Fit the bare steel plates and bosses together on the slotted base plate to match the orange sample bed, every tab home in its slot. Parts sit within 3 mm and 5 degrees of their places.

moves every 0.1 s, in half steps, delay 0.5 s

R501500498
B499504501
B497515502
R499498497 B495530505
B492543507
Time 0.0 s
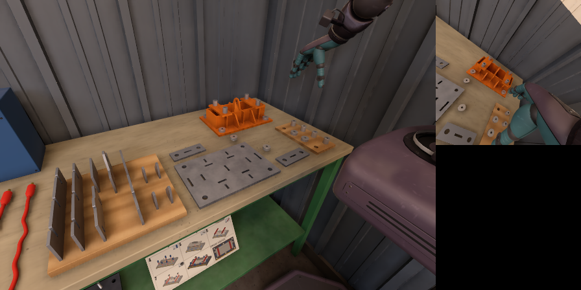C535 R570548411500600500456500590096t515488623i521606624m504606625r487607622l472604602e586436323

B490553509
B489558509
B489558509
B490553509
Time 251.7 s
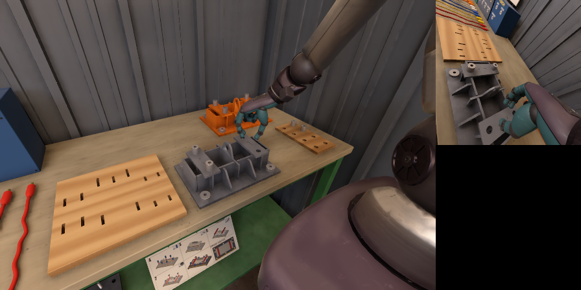C535 R526583384498600499408498540029t515525624i524569625m506569625r490540566l479539559e568459330

R596518578500512500500
R598518578500512500500
R598518578501512498500e531554539
R598518578501512498500
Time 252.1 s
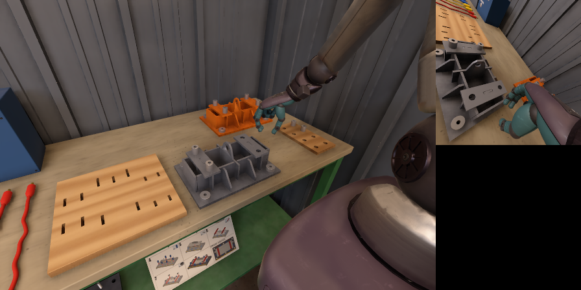C535 R543586399499600500412499547029t515525624i524569625m506569625r490540566l479539559e573464336

R598518578501514498500
R598520578501514498500
R590520573503512499500
R582520566503510499500
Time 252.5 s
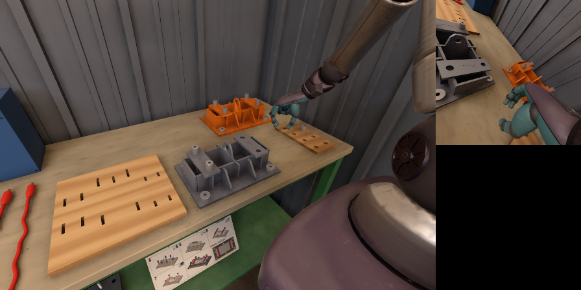C535 R561590413499600499416499554029t515525624i524569625m506569625r490540566l479539559e577473344

R563518550501508498500
R544518535501506498500
R524512518
hold
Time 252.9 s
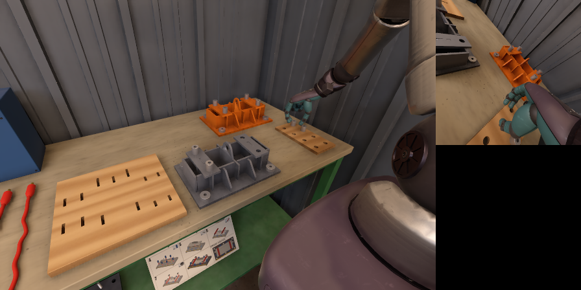C535 R578593427500600499420500560029t515525624i524569625m506569625r490540566l479539559e582484351

hold
hold
hold
R499510497
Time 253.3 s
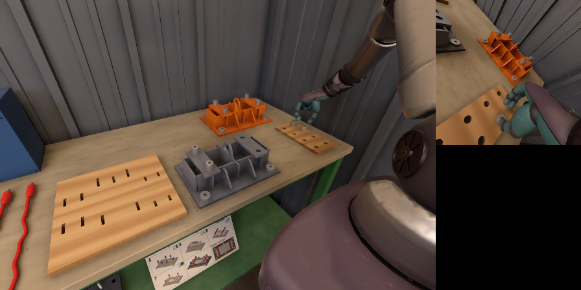C535 R591597438500600499423500564029t515525624i524569625m506569625r490540566l479539559e586495356

R499522497
R499536497
R499540497t500504500i500496500m500496500
R499536497
R499528497t500504500i500496500m500495500
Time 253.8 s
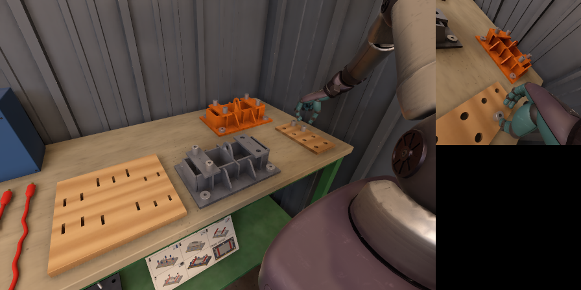C535 R592598439500600500424500565029t515525624i524569625m506569625r490540566l479539559e586497357

R501514498t500498500i500496500m500495500
R499506497t500498500i500496500m500495500
Ri500495500m500495500
Ri500495500m500495500
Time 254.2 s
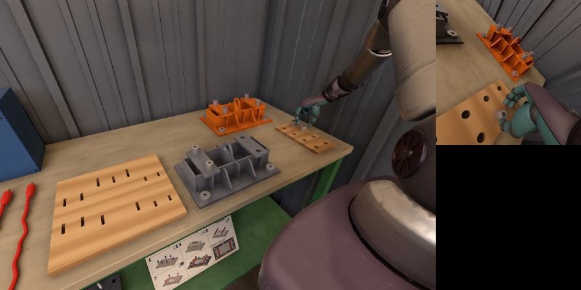C535 R592603439500600500424500565027t515525624i524568625m506568625r490540566l479539559e587501358

Ri500495500m500495500
Ri500495500m500499500
Ri500495500m500501500
R501496498t500507499i499498499m500497499r500501500
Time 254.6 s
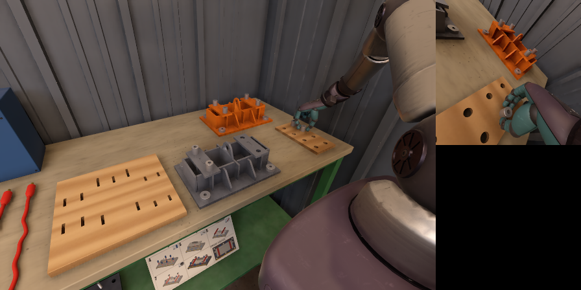C535 R592607439500600500424500565020t515526624i524562625m506561625r490540566l479539559e587503359

R501486498t501512498i499497498m500495498r500501498l500500498
R498472496t501509498i499498498m500496498r500500497
R491460492500498500500t501508498i499496498m500496498r500500497l500500497e497470489
R478456485501496498500t500509498m500495498r500500497
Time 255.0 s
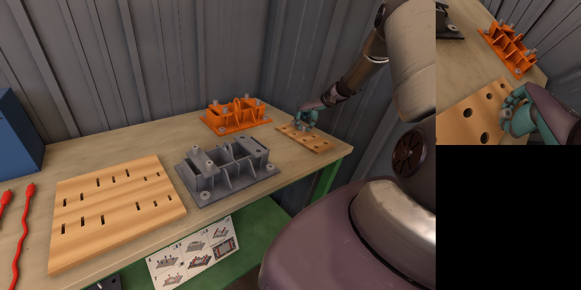C535 R592607439500600500424500565017t515525624i524557626m506557626r490540566l479539559e587503359

R463456476504494498500t500510498i499495499r500500497l501501498
R443456467504490498500t500512497i499494498m499494497r500500497l501501498
R422458455505488496500t500513497i499493498m499493497r500500497l500501498
R408460447507484495500t500514496l500500498e468424468
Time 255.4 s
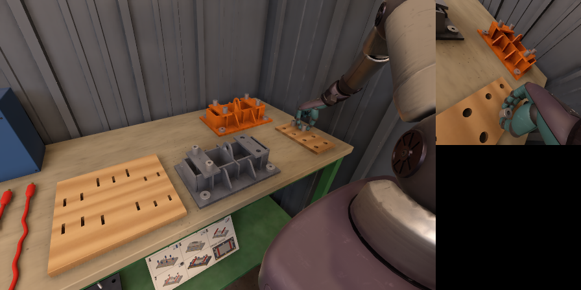C535 R592606439500600500424500565015t515527624i524557625m506557625r490540564l479539558e587502358

R399466439507482495500r500501497l500500498e469426461
R396470435507482495500l500501498e471434462
R394474436507482495500e468440463
R394474436507482495500e468444463
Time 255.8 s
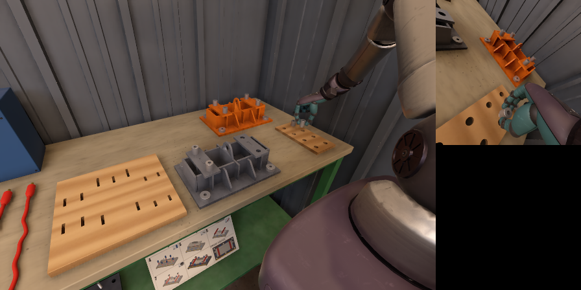C535 R587598436501600501422500562014t516527624i524557625m506557625r490540560l479540555e584493355

R394474436509482496500i498493497r499501499l500500499
R395476434509482496500
R396476435509482496500
R396478435509482496500e475464467
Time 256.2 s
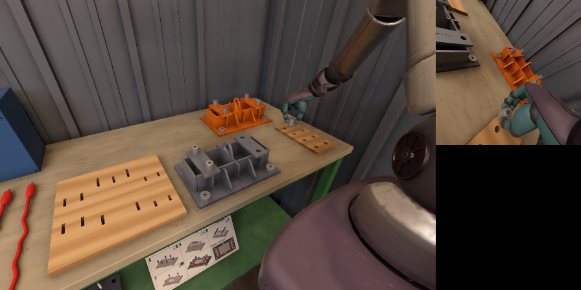C535 R570592426504600506416500554013t516528624i524556625m506557625r490541557l479541552e579480349

R395478437509482496500e479468469
R395482437508482498500e481474473
R404486442508482498500e482480478
R417492448505484499500e489488487
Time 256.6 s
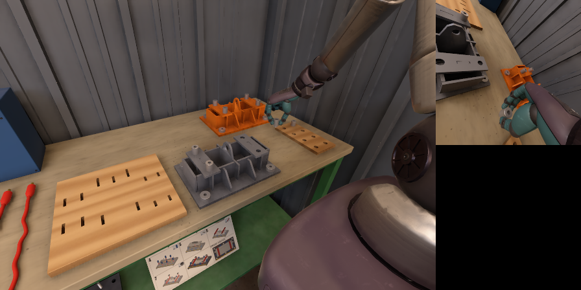C535 R551588415506599512410500545013t516528624i524556625m506557625r490542556l478541551e573470342

R440500461505490499500e498496496
R460508473503494499500
R480508486
hold
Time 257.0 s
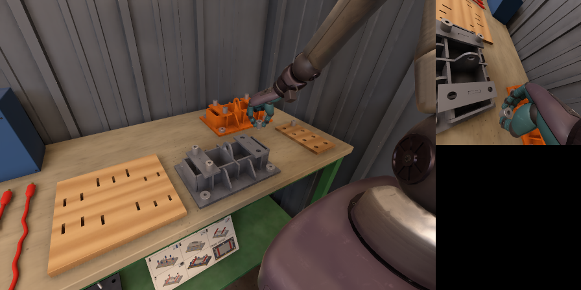C535 R532585405507598519406500534013t516528624i524556625m506557625r490542556l478541551e569464336

hold
hold
Rt499513497i499494498r500501500
hold
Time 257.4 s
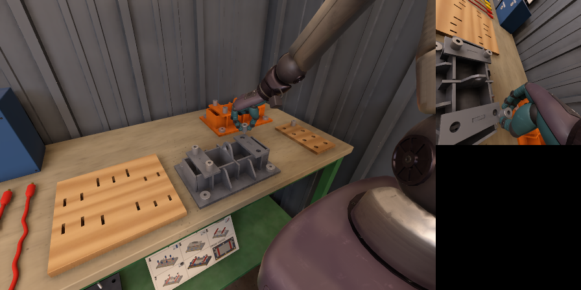C535 R520584398507597523404500527013t516528624i524556625m506557625r490542556l478541551e568462335

hold
R503500499
hold
hold
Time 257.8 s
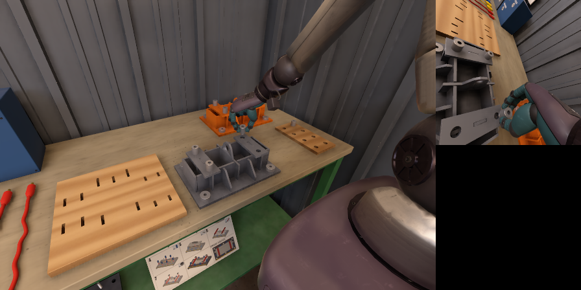C535 R519585397506597523404500527013t516528624i524556625m506557625r490542556l478541551e568463335

hold
R501498498503500499500
R501504498504498500500
R502508497505498503500
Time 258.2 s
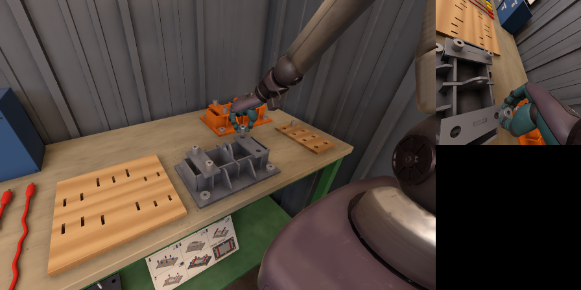C535 R519585397506597523404500527013t515528624i524556625m506557625r490543556l478541551e568463336

R502512497
R502510497
R499510497
R501510498
R501510498
